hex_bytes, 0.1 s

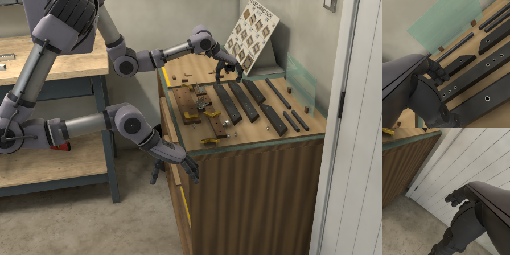R -81 750 995, 0 100 -10, 98 2 19, 96, tips 15 -12 123, 26 105 124, 5 106 125, -16 106 122, -40 102 103. L 125 749 1656, 0 100 0, -99 0 -16, 68, tips 15 -5 124, 24 -88 126, 5 -88 125, -11 -40 67, -27 -37 60. Base. Camera 843, -2 51 86, 100 4 0

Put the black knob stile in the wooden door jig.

8008008008008008000008008008008008008008008008008008008008008008008AC8448557FD8087F16448007E47FF80A7D68018007EB800800800800800800800800800800
